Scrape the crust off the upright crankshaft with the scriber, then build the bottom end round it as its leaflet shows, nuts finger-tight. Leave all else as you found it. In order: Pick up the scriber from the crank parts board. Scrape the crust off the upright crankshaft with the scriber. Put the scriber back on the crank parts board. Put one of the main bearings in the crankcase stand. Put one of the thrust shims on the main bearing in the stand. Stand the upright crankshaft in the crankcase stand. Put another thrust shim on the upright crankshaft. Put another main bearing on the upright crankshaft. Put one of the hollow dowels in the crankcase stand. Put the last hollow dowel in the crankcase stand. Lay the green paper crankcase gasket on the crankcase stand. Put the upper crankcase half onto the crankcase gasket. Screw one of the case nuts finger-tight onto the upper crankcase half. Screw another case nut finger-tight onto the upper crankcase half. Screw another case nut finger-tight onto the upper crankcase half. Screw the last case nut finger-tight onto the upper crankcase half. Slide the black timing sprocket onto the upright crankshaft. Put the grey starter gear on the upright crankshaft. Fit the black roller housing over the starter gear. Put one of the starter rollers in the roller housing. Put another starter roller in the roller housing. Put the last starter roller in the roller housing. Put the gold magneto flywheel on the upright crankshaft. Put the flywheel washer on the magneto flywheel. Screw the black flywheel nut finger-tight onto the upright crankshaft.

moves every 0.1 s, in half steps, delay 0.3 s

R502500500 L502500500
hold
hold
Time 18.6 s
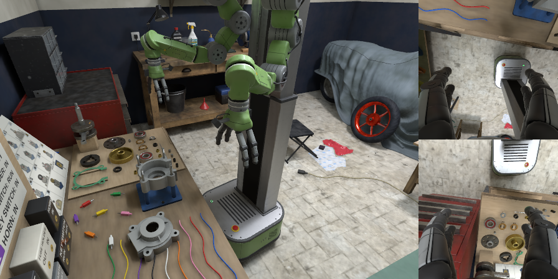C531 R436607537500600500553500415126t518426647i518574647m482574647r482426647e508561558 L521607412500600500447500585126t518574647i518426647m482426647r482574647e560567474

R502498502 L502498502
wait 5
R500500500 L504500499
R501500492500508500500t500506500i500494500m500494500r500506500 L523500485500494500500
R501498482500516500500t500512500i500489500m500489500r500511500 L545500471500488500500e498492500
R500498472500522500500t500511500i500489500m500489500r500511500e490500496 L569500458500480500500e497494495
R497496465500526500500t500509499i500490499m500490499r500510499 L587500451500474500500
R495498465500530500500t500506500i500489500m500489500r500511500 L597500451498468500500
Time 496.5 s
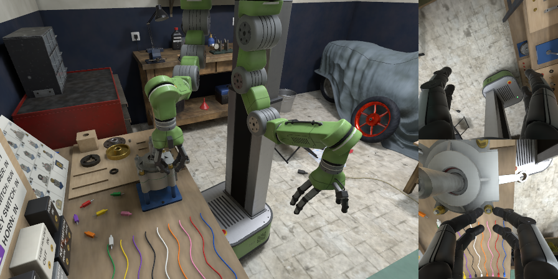C531 R468619406500600501591500542017t518484647i518516647m482516646r482484646e478569481 L585642384500600500400500497126t518574647i518426647m482426647r482574647e550601450

R509498518500392500500
R505498519500392500500
R501498518500392500500
R496500520500390500500
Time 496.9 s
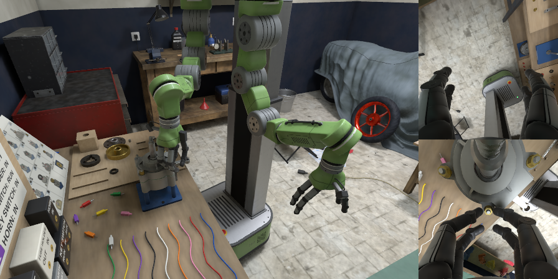C531 R471619409500600500534500594017t518484647i518516647m482516646r482484646e479569484 L585642384500600500400500497126t518574647i518426647m482426647r482574647e550601450

R492500519498390500500
R493500517498398500500
R494498511500436500500
hold
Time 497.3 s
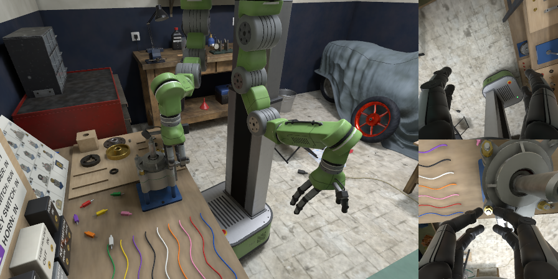C531 R471619412500600500457500590016t518484647i518516646m482516646r482484646e480568488 L585642384500600500400500497126t518574647i518426647m482426647r482574647e550601450

R496500499500496500500
R498502500
hold
Rt500503500i500497500m500498500r500502500
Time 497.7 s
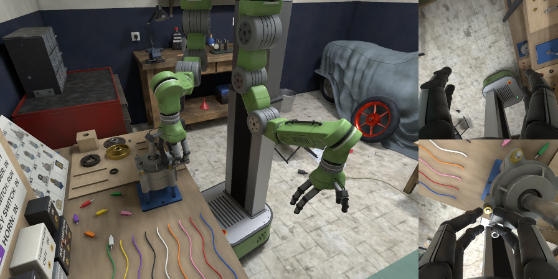C531 R470618414500600500427500568017t518484647i518516647m482516646r482484646e479567490 L585642384500600500400500497126t518574647i518426647m482426647r482574647e550601450

Rt500506500i500495500m500495500r500505500
Ri500495500
Rt500504500i500495500m500495500r500504500
Rt500509496i500488495m500489495r500511495
Rt500516492i500478489m500479489r500521489
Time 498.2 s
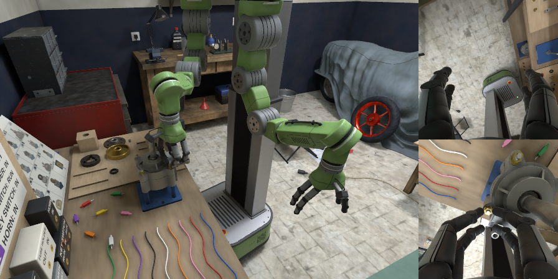C531 R470618413500600500426500568012t518487647i518514647m482514646r482486647e479567490 L585642384500600500400500497126t518574647i518426647m482426647r482574647e550601450

Ri500478489
R503502505500502500500t500507497i500486494m500490496r500510496
R504502503500512500500t500508496m500489495r500511495
R509502498502548498500t500507497i500487494m500491496r500510496
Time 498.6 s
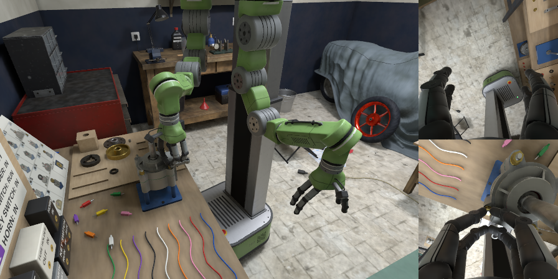C531 R469618413500600499426500568000t518494645i518509645m482506644r482494644e479567490 L585642384500600500400500497126t518574647i518426647m482426647r482574647e550601450

R510502492502586498500t500506497i500489495m500492496r500508496
R510502488500604500500t500505498i500490496m500493497r500507497
R508502487500608500500m500494497r500506497
R505502485500610498500i500491497m500494498r500506498
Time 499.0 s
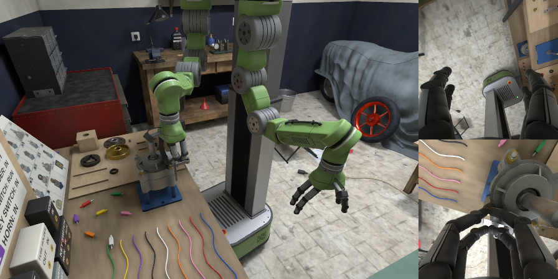C531 R470618413500600499437500578000t518494645i518508645m482506644r482494644e479568489 L585642384500600500400500497126t518574647i518426647m482426647r482574647e550601449

R501502484500610498500t500504499m500495498r500505498
R499504486500608500500t500503499i500492497m500496498
R494504487500608500500t500502499i500493497m500497499r500504499
R492504488498608500500t500500499i500495498m500498500r500502500
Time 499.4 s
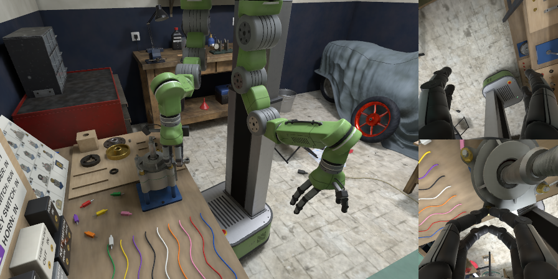C531 R471618410500600500508500600000t519494645i518509646m482506644r482494644e479569486 L585642384500600500400500497126t518574647i518426647m482426647r482574647e550601449

R490504490498610500500t500499500i500496499m500499500r500501500
R487504494500610500500m500499500
R483502495500610500500t499501500i500495498m500498498r500502498
R482502499498608500500i500495498m500497498r500503498
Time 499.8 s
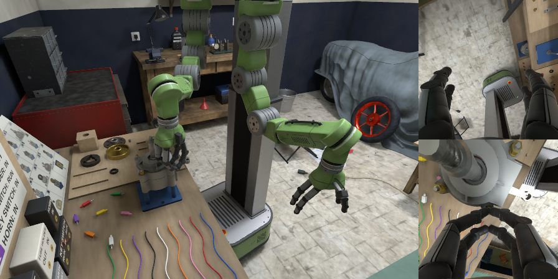C531 R469618407500600500575500566000t519494645i518509646m482507645r482494645e479569482 L585642384500600500400500497126t518574647i518426647m482426647r482574647e550601449

R483504503498608500500
R482504507498610500500t500503499i500492497m500495498r500505498
R486504510500602500500t500504499i500491497m500494498r500506498
R490504508500566500500t500505498i500491496
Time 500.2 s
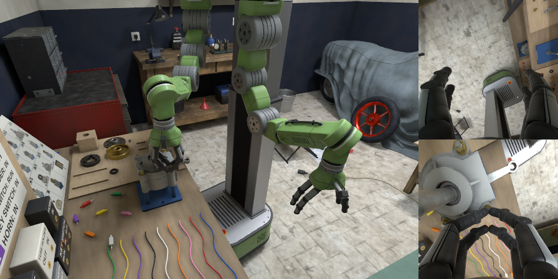C531 R466618406500600500600500494000t519493645i518509645m482507644r482493645e477570481 L585642384500600500400500497126t518574647i518426647m482426647r482574647e550601449

R497504506500528500500
R499504504t500504498i500493497m500495498r500505498
Rt500503499m500496499r500504499
Ri500494498m500497499r500503499
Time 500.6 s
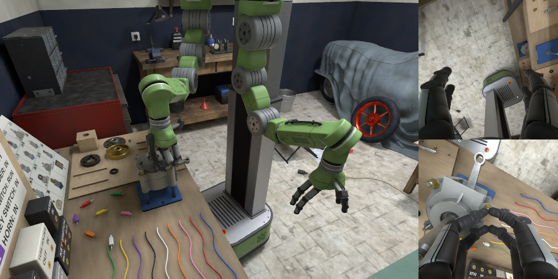C531 R464618407501600500575500434000t519493645i518508646m482506645r482494645e476571481 L585642384500600500400500497126t518574647i518426647m482426647r482574647e550601449

Rt499500500i500498499m500500499r500500499
Rt500495501i500503500m500505501r500495501
Rt500491501i500507501m500509501r500491501
Rt500491502i500508502m500508502r500492502
Rt500491502i500507501
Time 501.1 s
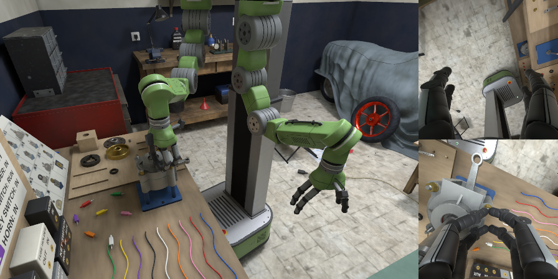C531 R464618407501600500573500432000t519493645i518508646m482507645r482493645e475572481 L585642384500600500400500497126t518574647i518426647m482426647r482574647e550601449

R502500502498494502500i500503501
R506500501498460500500t500499500i500501500
R511500498500426500500t500501500r500499500
R513502496500408500500i500499500
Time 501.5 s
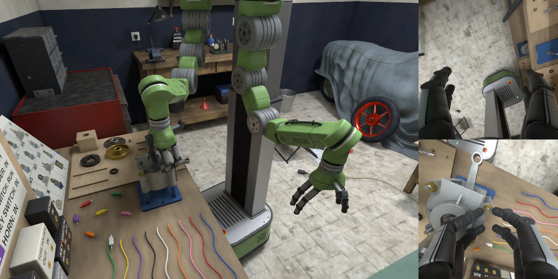C531 R463619407500600500573500432016t519484647i518516647m482515647r482486646e475572481 L585642384500600500400500497126t518574647i518426647m482426647r482574647e550601450

R515502497500402500500
R516502501498402500500
R517502505498404500500
R517502507500404500500
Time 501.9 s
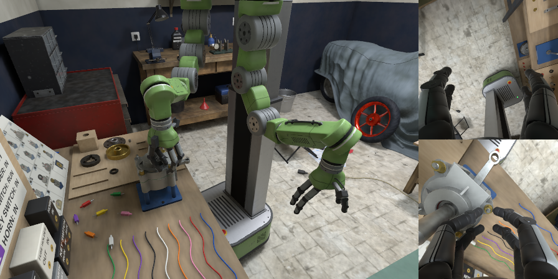C531 R465619406500600500595500469017t519484646i518516647m482516647r482484647e476571481 L585642384500600500400500497126t518574647i518426647m482426647r482574647e550601450

R514504511500404500500
R512502510498404500500
R512498512498402500500
R509498516500402500500
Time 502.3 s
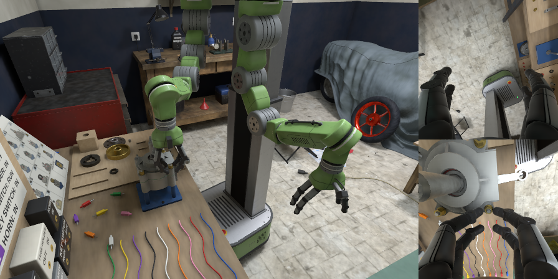C531 R468619406500600500592500538016t519484646i518516647m482516647r482484647e478570482 L585642384500600500400500497126t518574647i518426647m482426647r482574647e550601450

R507500518500410500500
R502500513500442500500
hold
Ri500501500
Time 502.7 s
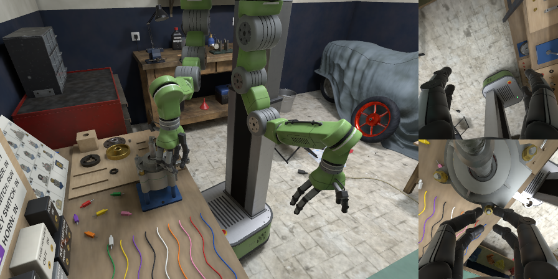C531 R471619408500600500546500589016t519484647i518516647m482516647r482484647e479570484 L585642384500600500400500497126t518574647i518426647m482426647r482574647e550601450

hold
hold
hold
hold
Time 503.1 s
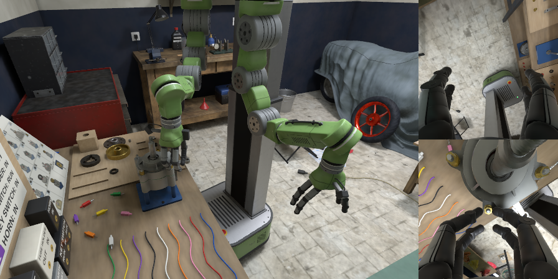C531 R471619409500600500522500598015t519484647i518515646m482516647r482484647e479570485 L585642384500600500400500497126t518574647i518426647m482426647r482574647e550601450

Rt500503500i500498501m500496500r500504500
Rt500505500i500497501m500495500r500505500
Rt500505500i500496501m500495500r500505500
Rt500501500i500499500m500498500r500502500
Rt500510496i500486494m500486494r500514494
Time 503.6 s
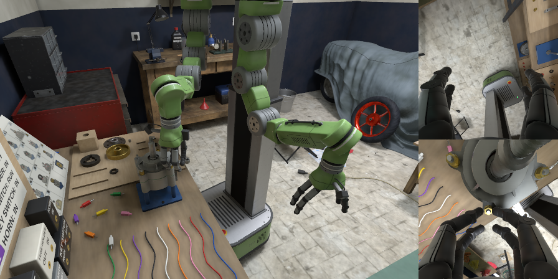C531 R471619409500600500522500598013t519486647i518514646m482514647r482486647e479570485 L585642384500600500400500497126t518574647i518426647m482426647r482574647e550601450

Rt500518491i500475487m500475487r500525487
Rt500502499i500497499m500498499r500502499
R500498502500504500500t500508496i500488495m500491496r500508496
R500500500500516500500t500513494i500480491m500484492r500516492
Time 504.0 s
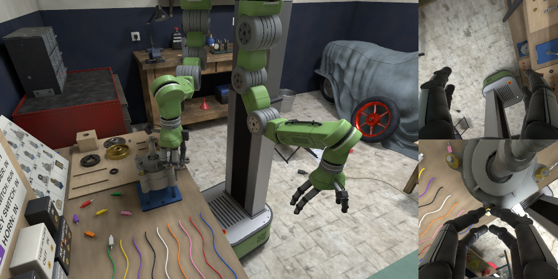C531 R471620409500600500522500598006t519489646i518511646m482506645r482494645e479570485 L585642384500600500400500497126t518574647i518426647m482426647r482574647e550601450

R499498496500550500500i500481491
R496498491498586500500m500485492r500515492
R492510490500604500500t500506498i500484493m500486493r500514493
R489514492500608498500t500501501i500491497m500492497r500508497
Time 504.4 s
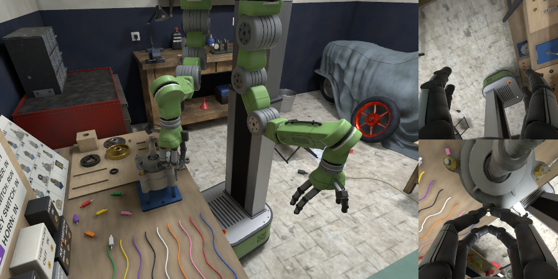C531 R471619409500600500531500595001t519493644i518510645m482504644r482495644e479570485 L585642384500600500400500497126t518574647i518426647m482426647r482574647e550601450

R489514496500608498500t500498503i500493498m500495498r500506498
R486516499500608498500t500497502i500495498m500496498r500504498
R484514501500608498500t500495503i500502502m500505501r500496501
R485514503500598498500t500496503i500503503
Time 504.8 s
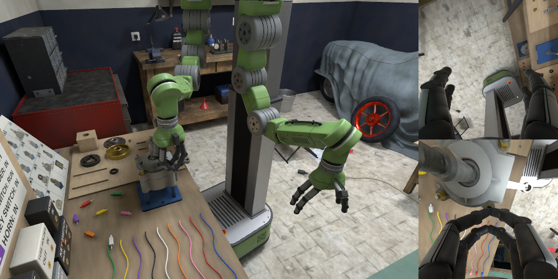C531 R469617406499600500586501551000t519496643i518508645m482505645r482495645e478569482 L585642384500600500400500497126t518574647i518426647m482426647r482574647e550601449

R491512504498560500500t500497502i500504503m500501501r500500501
R495510505498524500500t500503499i500497499m500494498r500506498
Rt500507497i500491496m500491496r500509496
hold
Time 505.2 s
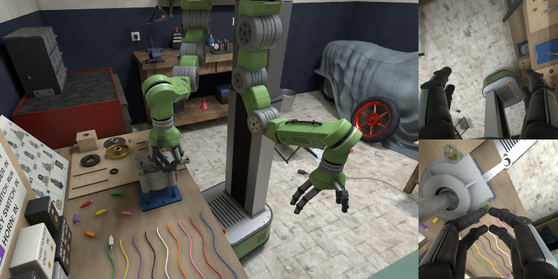C531 R466618406500600501598500482005t519489647i518510646m482509646r482492646e477570480 L585642384500600500400500497126t518574647i518426647m482426647r482574647e550601449

Rt500503499i500494498m500494498r500506498
R501510504
Rt499500500i500497499m500496499r500503499
Rt500496501i500502501m500503500r500497500
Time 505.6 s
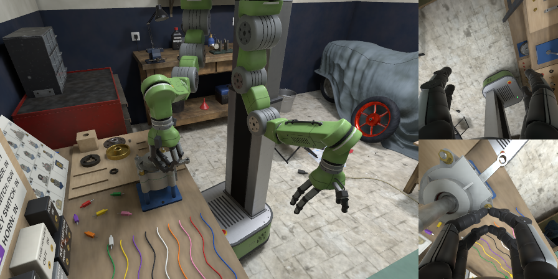C531 R466618406500600500597500478000t519493645i518508645m482505645r482495645e476570481 L585642384500600500400500497126t518574647i518426647m482426647r482574647e550601449

Rt500492502i500507502m500509501r500491501
Rt500491502i500508502m500510501r500491501
Rr500493501
hold
hold
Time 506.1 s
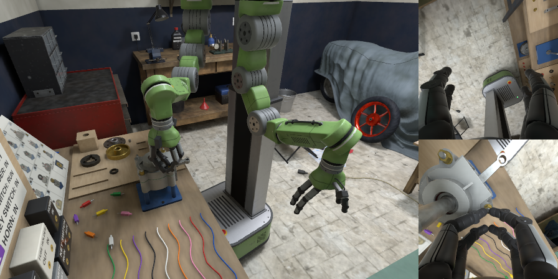C531 R466618406500600500597500478005t519490645i518510645m482509646r482491646e476570481 L585642384500600500400500497126t518574647i518426647m482426647r482574647e550601450

hold
R508504503500462500500
R511504504500422500500
R515502505498404500500
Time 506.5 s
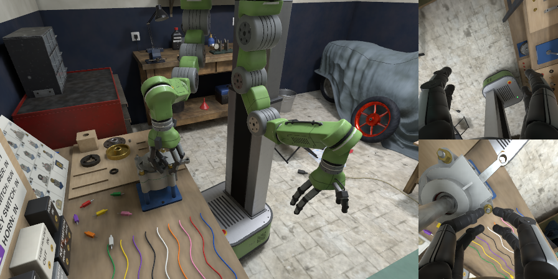C531 R466619406500600500598500478014t518486645i518516647m482516646r482484647e476571481 L585642384500600500400500497126t518574647i518426647m482426647r482574647e550601450

R515502507498404500500
R515500509498402500500
R510498510500410500500
R506498509500442500500
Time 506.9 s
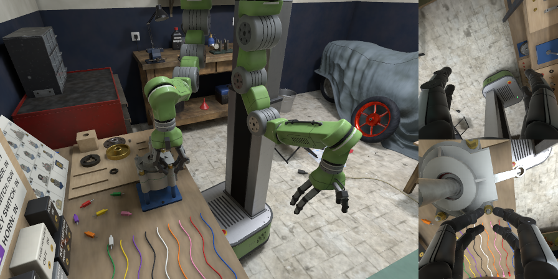C531 R468619406500600500596500529015t518485646i518516647m482516646r482484647e477570481 L585642384500600500400500497126t518574647i518426647m482426647r482574647e550601450

hold
hold
hold
Rt500503500i500497500m500498500r500503500
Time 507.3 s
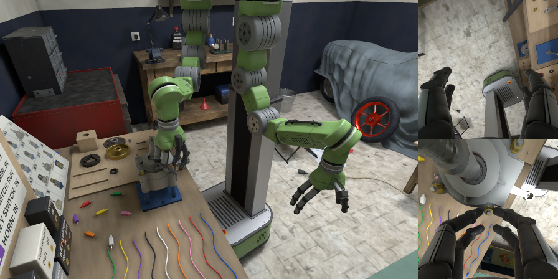C531 R470620407500600500568500573017t518484647i518516647m482516646r482484647e479570483 L585642384500600500400500497126t518574647i518426647m482426647r482574647e550601450

Rt500505500i500495500m500495500r500506500
Rt500505500i500495500
Rt500504500i500495500m500495500
Rt500509496i500486494m500488495r500513494
Rt500517492i500475488m500478489r500523488
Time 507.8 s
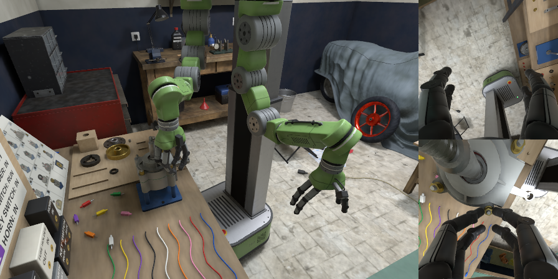C531 R470620407500600500569500573011t518487647i518514647m482513647r482488647e479570483 L585642384500600500400500497126t518574647i518426647m482426647r482574647e550601450

Rt500517492i500475487m500479489r500522488
R500510502500502500500t500509496i500483492m500486493r500514493
R500514502500512498500t500503499i500487494m500490495r500510495
R498514502500546498500t500497503i500493498m500496498r500503499
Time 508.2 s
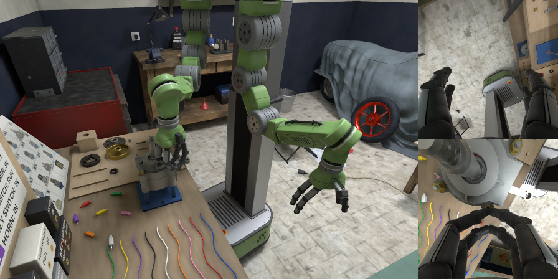C531 R470618407500600500569500573000t518496643i518507644m482505644r482497644e479570483 L585642384500600500400500497126t518574647i518426647m482426647r482574647e550601450

R492516501500582498500t500496504i500494498m500497499r500502500
R488516500500602498500t500498502i500494498
R486514499500600500500t500502500
R489512502498564500500i500497500r500503498
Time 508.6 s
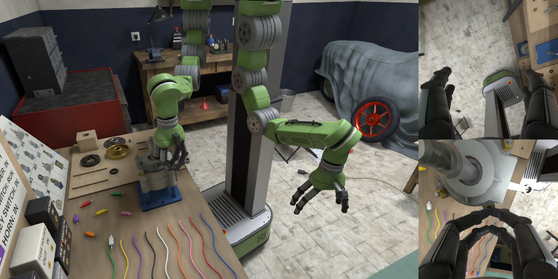C531 R469618406499600500583500556000t518495643i518508645m482507645r482496644e478569482 L585642384500600500400500497126t518574647i518426647m482426647r482574647e550601449

R493512503498526500500i500496500m500496498r500504498
hold
hold
hold
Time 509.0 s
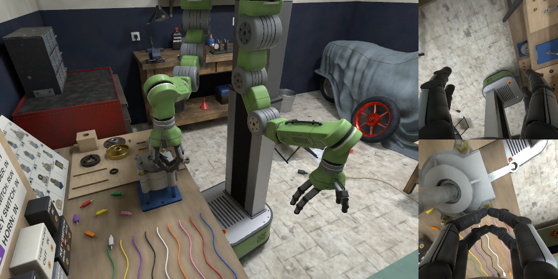C531 R467618405500600500600500504000t518493645i518507644m482507645r482495645e477570481 L585642384500600500400500497126t518574647i518426647m482426647r482574647e550601449

Rr500503499
Rt500502499i500497499m500498499r500502499
Rt500501500i500499500m500499500r500501500
Rt500499500i500501500m500501500r500500499
Rt500498500i500501501m500501500r500499500
Rt500498500i500502501m500502500r500498500
Rt500497500i500503501m500502500r500497500
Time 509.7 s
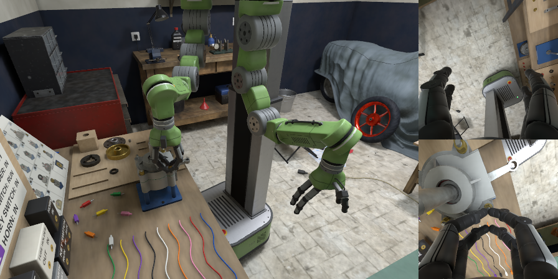C531 R467618405500600500600500503000t518492645i518507644m482508645r482494645e477570481 L585642384500600500400500497126t518574647i518426647m482426647r482574647e550601449

Rt500496501i500505502m500503500r500496500
Rt500497501m500503500
Rt500498501r500495501
Rm500503501
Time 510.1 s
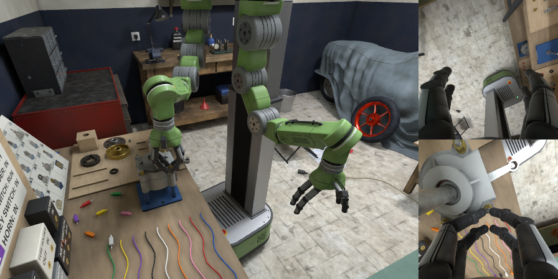C531 R467619405500600500600500503006t518489645i518511644m482510645r482492645e477570481 L585642384500600500400500497126t518574647i518426647m482426647r482574647e550601450

Rt500498501i500500501r500496501
Ri500501501m500502501
Rt500497501
Rm500501500r500498500
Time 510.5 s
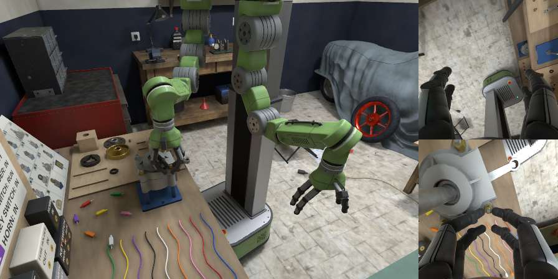C531 R467619405500600500600500503012t518487646i518514646m482513646r482487646e477571481 L585642384500600500400500497126t518574647i518426647m482426647r482574647e550601450

R501502504t501497501m500501500
R501500504t501494501i500504500m500504500r500496500
R501492504m500504500
R499482504
R499474504
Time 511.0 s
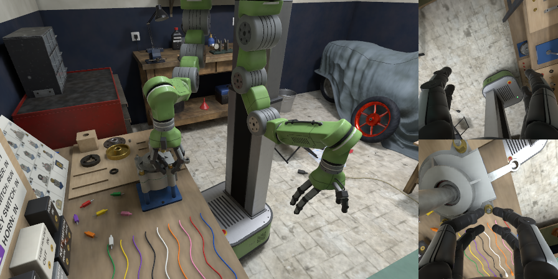C531 R467619405500600500600500503013t518486646i518515647m482515646r482485646e477571481 L585642384500600500400500497126t518574647i518426647m482426647r482574647e550601450

R500472502
R502482502
hold
hold
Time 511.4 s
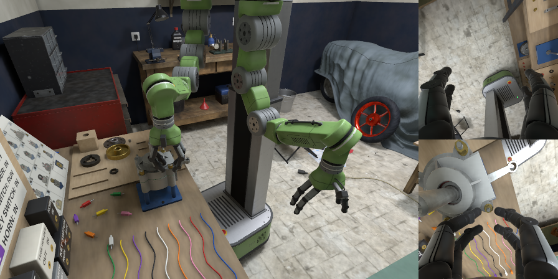C531 R467616406500600500600500503022t519481646i518519647m482518646r482481646e477570481 L585642384500600500400500497126t518574647i518426647m482426647r482574647e550601450

hold
R514490523500490500500
R526484545500480500500
R527484576500464500500
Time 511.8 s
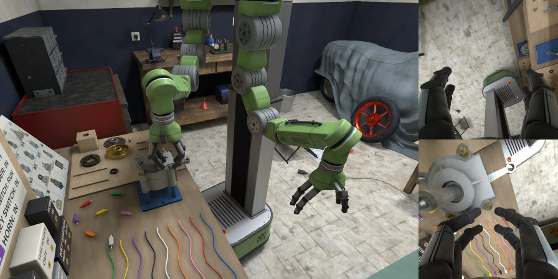C531 R467614406500600500600500503023t519481646i518519647m482519646r482481646e477569481 L585642384500600500400500497126t518574647i518426647m482426647r482574647e550601450

R515486596500450500500
R498492609502440500500
R481500612502434500500
R468508610504432499500
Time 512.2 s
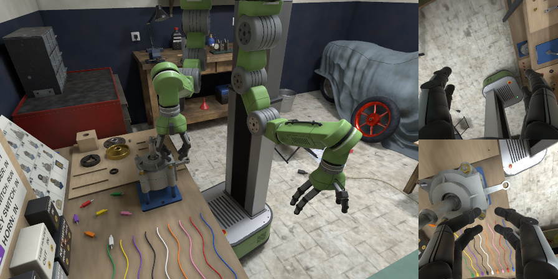C531 R471612416500600499598500522023t519481646i518519647m482519646r482481646e479573488 L585642384500600500400500497126t518574647i518426647m482426647r482574647e550601450

R460516605504430499500
R455524600504430501500
R452530595502430500500
R449536592502428500500
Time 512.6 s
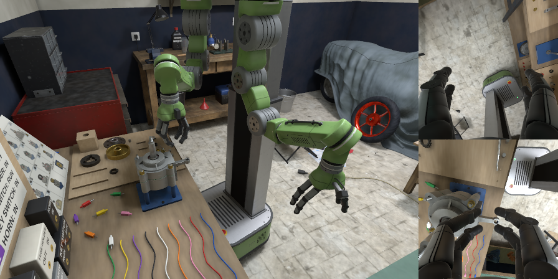C531 R466612438500600499577501563023t519481646i518519647m482519646r482481646e480577508 L585642384500600500400500497126t518574647i518426647m482426647r482574647e550601449

R447542590502428500500
R443552587502430500500
R442558581502434500500
R442566573502438502500
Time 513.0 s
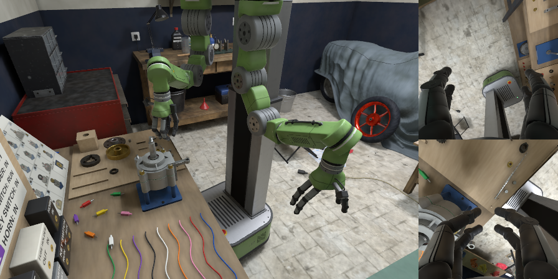C531 R456619457500600499536501593023t519481646i518519647m482519646r482481646e479579526 L585642384500600500400500497126t518574647i518426647m482426647r482574647e550601449

R445572567500442502500
R451576558500448502500
R457574547500458502500
R468564533500470502500
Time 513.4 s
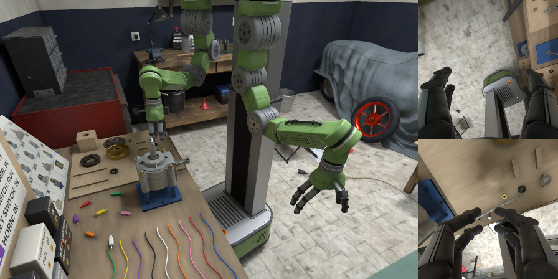C531 R444631473500600500490500600023t519481646i518519647m482519646r482481646e481583538 L585642384500600500400500497126t518574647i518426647m482426647r482574647e550601449

R478548520500482500500
R490526510
R497508504500498502500
hold
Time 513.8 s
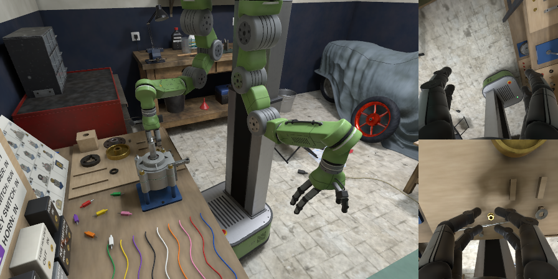C531 R436646482501600500463500593023t519481646i518519647m482519646r482481646e482587543 L585642384500600500400500497126t518574647i518426647m482426647r482574647e550601449

hold
R502512502500498500500e500514500 Le501512496
R502526502
R500528502500498500500
